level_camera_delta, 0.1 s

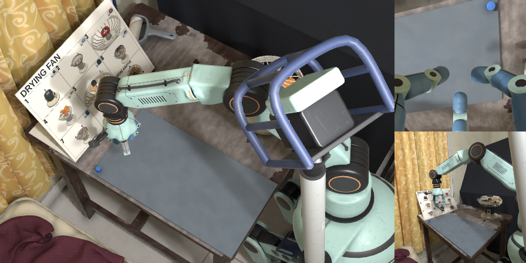R -233 1509 786, 1 100 0, -27 1 96, 30, tips 0 -23 147, 19 12 146, -20 12 147. Base. Camera 1664, -2 88 48, 100 2 0

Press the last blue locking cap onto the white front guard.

R448515491500500501501t500500500i500500500m500500500 B500500500
